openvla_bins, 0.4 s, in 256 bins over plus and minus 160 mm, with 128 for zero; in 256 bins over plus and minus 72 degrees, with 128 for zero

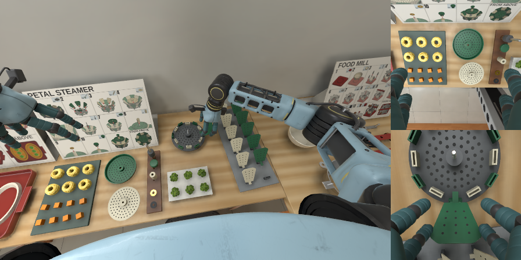R 48 -15 664, -16 54 83, -6 -84 54, 59, tips 19 -38 131, 19 38 131, -19 38 131, -19 -38 131. L -366 10 372, 0 54 84, 99 -13 8, 112, tips 19 66 131, 19 -66 131, -19 -66 131, -19 66 131. Base. Head -9 57. Camera 641, 0 -54 -84

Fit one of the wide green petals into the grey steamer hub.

128 130 131 128 128 128 136 128 128 128 128 128 128 128 128 128 128 128 128 128 128 128 128 128 128 255 128 128 128 128 128 128 128 128 128 128 128 128 128 128 128 128 128
